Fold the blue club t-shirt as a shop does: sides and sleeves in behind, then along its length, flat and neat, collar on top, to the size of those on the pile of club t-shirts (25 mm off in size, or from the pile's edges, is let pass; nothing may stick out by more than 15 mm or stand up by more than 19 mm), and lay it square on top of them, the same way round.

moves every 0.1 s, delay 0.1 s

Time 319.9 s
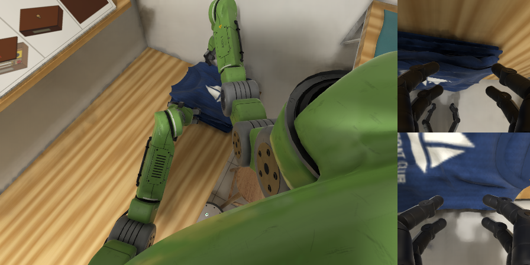C563 R525654420505598518412496547048t518468647i518532647m482532647r482468647e531607334 L489660360514574566404493528067t518543646i518461646m482463646r482540646e460634247

R483515518504500501500t500504500i500496500m500496500r500503500 L498504519494508506500t500488500i500506500m500507500r500494500
R486513514504500500500t500509501i500497501m500497501r500507501 L500505517494507505500t500488500i500505500m500511500r500495500
R490511510505500500500t500503501i500498501m500498501r500502501 L501505514495507505500t500495500i500505500m500505500r500495500
R494510506t500504500i500496500m500496500r500504500 L501506511497504503500t500495500m500505500r500495500
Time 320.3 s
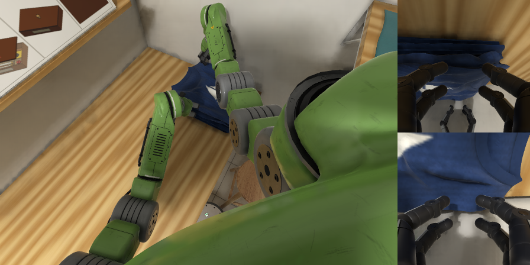C563 R519661429505597522412493547033t518475646i518524646m482524646r482476646e527603338 L489662368514581557409488540043t518529647i518471646m482470646r482530647e462629259

R498507504t500504499i500494499m500494499r500505499 L502506508498501501500t500497499i500504499m500503499r500496499
R499506501t500508498i500490497m500490497r500510497 L502507505t500493498i500508498m500509498r500491498
R500505500t500499500i500501500m500501500r500499500 L501508503499500500500t500501500i500499500m500500501r500501500
R499506499t500497501r500496501 L500509501t500502501i500497501
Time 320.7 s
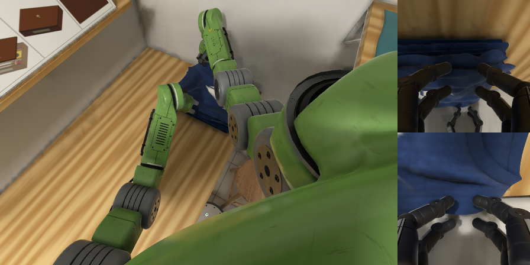C563 R517665432504597525412492547020t518482646i518518645m482518645r482482645e526603339 L490665373514584553411487544031t518524646i518477645m482477645r482523646e463626265

R499507498i500505502m500505502 L500510500500500499500m500496501
R499508497 L500513499
R499508497 L500512499
R499506497 L500512498
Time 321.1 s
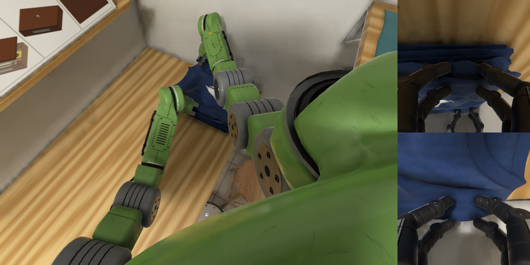C563 R517669432504597525412492547026t518479647i518521646m482521646r482479646e526603339 L490670373514584552411488544036t518526647i518474646m482475647r482526646e463626266

R499506496 L500511498
R499505496 L500508499
R499503497 L499505499
R500501497
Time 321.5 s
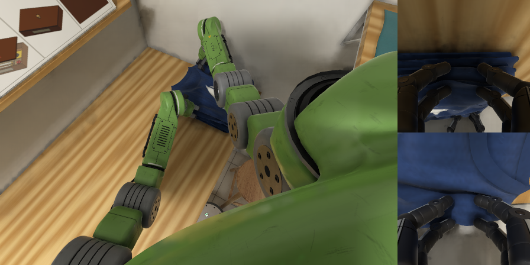C563 R517672431504597525412492547027t518479647i518521647m482521647r482479646e526604339 L491675373514584552411488544036t518526647i518474646m482475646r482526646e463627265

Lm500498500
hold
Lm500498501
Rt500499500
Lr500500501
R500498498
R500495498 L500495498
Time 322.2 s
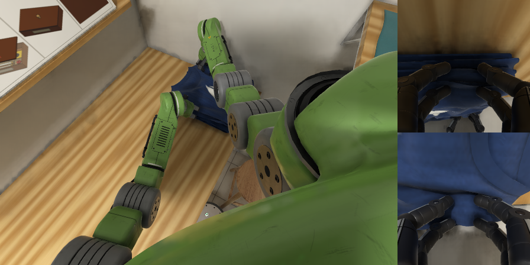C563 R517672431504597525412492547026t518479646i518521647m482521647r482479646e526604339 L490676374515584552411488544036t518526647i518474646m482474647r482526646e463627265

R500490498500500499500 L500489498
R500485497t500499501 L501483499
R501481497 L501479499m500500499
R502483497 L500481498r500500499
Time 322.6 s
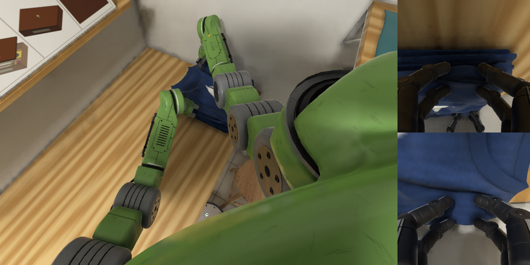C563 R517669430505597525412492547027t518478647i518521647m482521647r482479646e526604338 L491672373515584552411488544036t518526647i518474646m482473647r482526647e463626265

R503486496499500499500t500501500 L501485497m500501500
R508493491498500499500 L504491496
R514496487497500499500 L508497494499501499500
R523499479496500499500 L514499491498501498500
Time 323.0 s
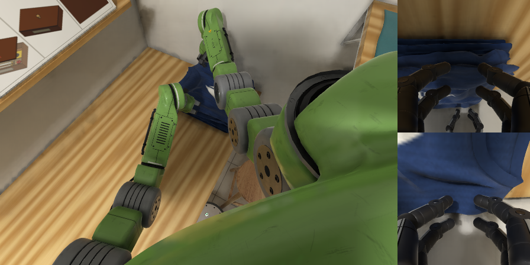C563 R519664429506597524412494547027t518478647i518521647m482521647r482479646e527605337 L491666372514584552411488544036t518526647i518474646m482474647r482526646e464625265

R531499473497500500500 L520499489
R536500467497500500500 L523499487499501499500
R538499465496500499500 L524499486499501498500
R537500466496501499500 L523500486499500498500
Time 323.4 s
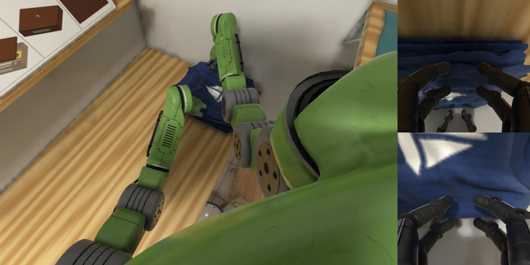C563 R531664418506598520412496547027t518479647i518521647m482521647r482479646e533614329 L500666368517585550411491545036t518526647i518474646m482474647r482526646e466626264

R534501469496501499500 L521500487499500498500
R527500476496500499500 L515500491499501498500
R519500483496500500500 L510501494
R511505489 L506505496499500499500
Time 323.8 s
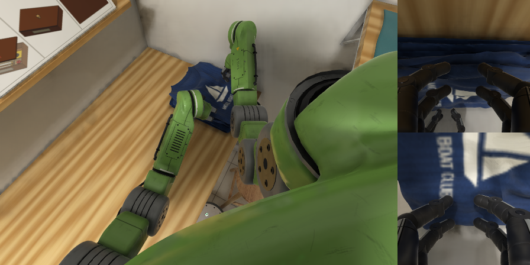C563 R544664406507599516412498548027t518479647i518521647m482521647r482479646e539619321 L508666364519585549411494546036t518526647i518474646m482474647r482526646e468627262

R506510494498500500500 L502510498
R503514496 L501514499
R502516497 L500517499
R502514497 L500516498
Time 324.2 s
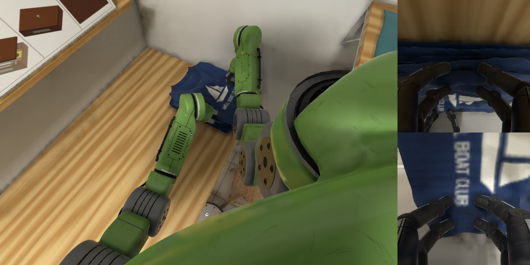C563 R549668402506599512412500547027t518479647i518521647m482521647r482479646e540621319 L510670363520586548411495546036t518526647i518474646m482474647r482526646e469627262

R501510497499500500500 L500512498
R501505497 L500506498
R500502498
Rr500499501 Lr500500501
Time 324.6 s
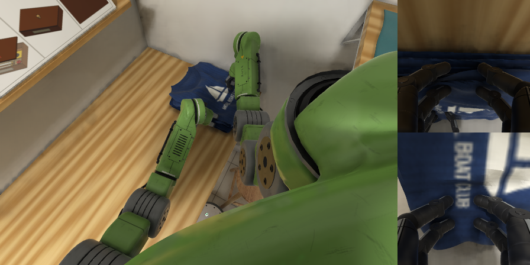C563 R549673402506599511412500547027t518479647i518521647m482521647r482479646e541622318 L510676363520586548411495546036t518526647i518474646m482474647r482526646e469628261

Lm500499500
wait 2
Lr500501500
R500500499t500499500i500501500m500501500r500498501 L500499499t500501500i500499500m500498500
R500494499r500497501 L500492499
R500488498t500498499i500502500m500502500r500496500 L500485499i500498500m500497500r500502500
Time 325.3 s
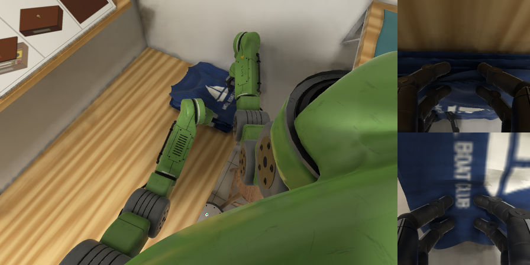C563 R549673402506599511412500547027t518478647i518522646m482522647r482479647e541622319 L510675363520586548411495546037t518526647i518474646m482474646r482526647e469628261

R500484498i500502500 L499482499501500500500t500501500i500499500
R500483498i500502500m500502500 L498482498502500501500t500501500i500499500
R499484498t500499500m500501500r500499500 L498484498t500501500i500499500
R499485498t500497500i500503500m500503500r500498500 L498487497501500500500t500503500i500497500m500498500r500503500
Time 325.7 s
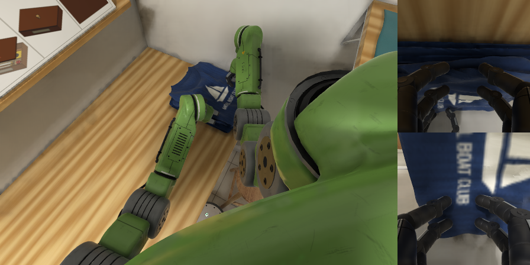C563 R549667401506599511412500547031t518477646i518524646m482524647r482475647e541621319 L510668362520585549411494546039t518527647i518473646m482472646r482528647e469627261

R499485498t500495500i500505500m500505500r500496500 L496490495503498499500t500505500i500494500m500495500r500505500
R500485498t500497500i500503500m500503500r500498500 L494493492505496498500t500502500i500497500m500498500r500502500
R500486497t500493500i500507500m500507500r500493500 L492492488506495497500t500506500i500494500m500494500r500506500
R500486496501500500500t500497500i500503500m500503500r500497500 L490493484507495497500t500503500i500498500m500498500r500503500
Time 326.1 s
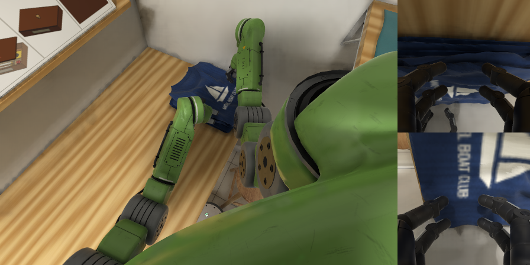C563 R549661401506599511412500547039t518472646i518528647m482528647r482472647e541619319 L508664360519582554410494542047t518531647i518468646m482469647r482531647e467629257

R500486496t500493500i500507500m500508500r500493500 L488495481507495497500t500508500i500493500m500493500r500508500
R500485496t500498500i500503500m500503500r500497500 L487496480506495497500t500502500i500498500m500498500r500502500
R501486495t500493500i500507500m500507500r500493500 L488497481506495497500t500506500i500493500m500493500r500507500
R501487495t500498500i500503500m500503500r500497500 L489498482507495497500t500502500i500497500m500497500r500503500
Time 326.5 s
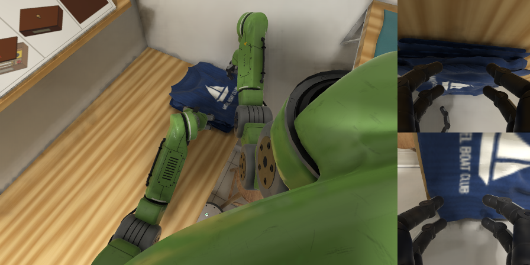C563 R549655400506599512412500547051t518466646i518533647m482534647r482466647e541617319 L503662353519575563406494535058t518537647i518464646m482464647r482537647e463635246

R501488495t500493500i500507500m500507500r500493500 L489500481507496497500t500507500i500492500m500492500r500508500
R501488495t500498500i500503500m500503500r500497500 L490502482507496496500t500502500i500497500m500497500r500502500
R501487494500500499500t500493500i500507500m500507500r500493500 L491505482507496496500t500507500i500493500m500493500r500507500
R501487493t500498500i500503500m500502500r500497500 L491507482507495496500t500502500i500497500m500497500r500502500
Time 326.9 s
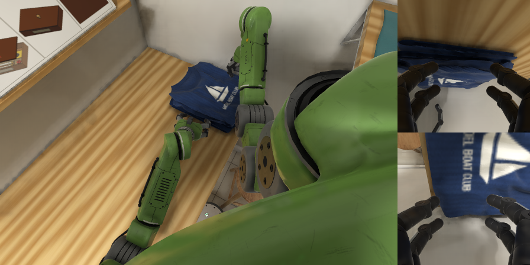C563 R550650398506599512412500548062t518461646i518539647m482539647r482461647e541616319 L498662346518567572404497528069t518543647i518457647m482458647r482543647e458639234

R501488493501500500500t500493500i500507500m500507500r500493500 L490508481507495496500t500507500i500493500m500493500r500508500
R502490494t500489500i500511500m500511500r500489500 L492508482507496496500t500511500i500489500m500489500r500511500
R501493496t500485500i500515500m500516500r500485500 L495506488t500516500i500484500m500484500r500516500
Lt500516500i500482500m500482500r500517500
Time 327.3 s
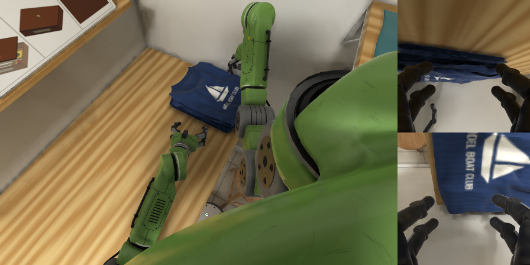C563 R551645396507599513412500547082t518450646i518549647m482549647r482451647e541614318 L495666339517559579402500522090t518553647i518448647m482448647r482553647e453641221

Lt500512500r500513499
Lt500508499
Lt500504500
Lt500501500
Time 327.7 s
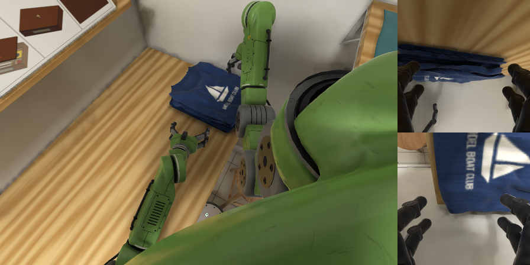C563 R551645396507599513412500547099t518442646i518557647m482558647r482443647e541614318 L494666339517559579402500521120t518568647i518433647m482433647r482567647e452641220

R500498496t500498500i500502500m500501500r500498500 L500498498t500499500
R507496490502500499500t500496500i500504500m500503500r500496500 L500493494t500499500i500498500m500498500r500501500
R514493484504500498500t500498500i500502500m500502500r500498500 L500488490t500502500i500497500m500497500r500503500
R517491480505500497500t500495500i500505500m500505500r500495500 L500485488t500502500
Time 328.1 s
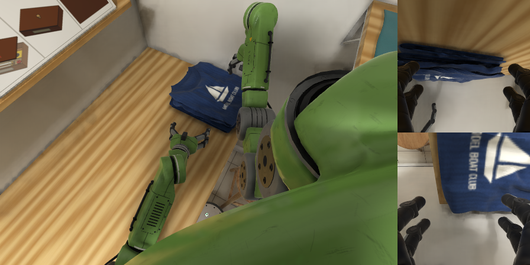C563 R553644394508599515412500547104t518440646i518560647m482560647r482440647e542615316 L494664337517559579402500521122t518569647i518431647m482431647r482569646e452641219

R517491479505500497500t500498500i500502500m500502500r500498500 L501485487499500500500t500502500i500498500m500498500r500502500
R517492480504500497500t500494501i500507500m500507500r500493500 L501485487t500501500r500501500
R517492481504500497500t500499500i500502499m500502499r500498499 L500485489t500502500i500498500m500498500r500502500
R517492481505501497500t500494500i500506500m500506500r500494500 L500486489499500500500
